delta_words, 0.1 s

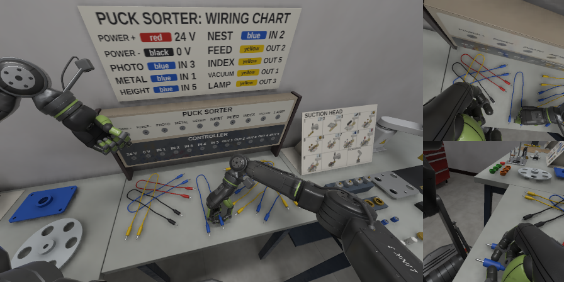R 34 571 222, 13 85 -51, -97 0 -25, 0, tips 18 34 107, 18 56 109, 6 44 64, -10 41 57, -21 41 52. L -215 267 302, 84 49 -24, 34 -82 -46, 13, tips 17 -27 107, 17 -67 108, 6 -43 74, -10 -40 66, -22 -39 60. Base. Head 13 40. Camera 598, 0 64 76, 100 0 0

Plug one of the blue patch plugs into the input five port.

R up 4 tipaway 0 close 1t500508496i502491495m500500499r500501499l500500499 L tipaway 0 close 1t500500500i499500500m500500500r500500499l500500500 B500500500
